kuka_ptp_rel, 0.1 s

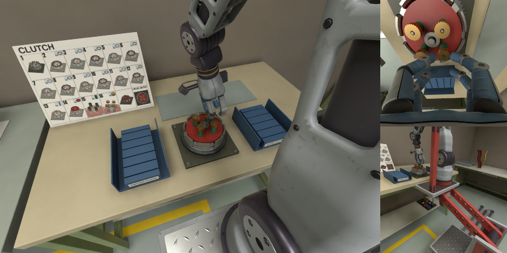R joints -2 9 133 -20 41 20, 651 -45 984, -1 -22 -98, 100 -5 0, 26, tips 18 -21 146, 18 21 147, -18 20 146, -18 -20 147. Torso joints 406. Base. Head -19 49. Camera 287 165 1374, 62 -21 -76, -32 -95 0

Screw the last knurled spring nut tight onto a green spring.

PTP_REL {A1 0.45, A2 -0.77, A3 1.02, A4 0.15, A5 -2.83, A6 -11.87}
GRIP(25.7)
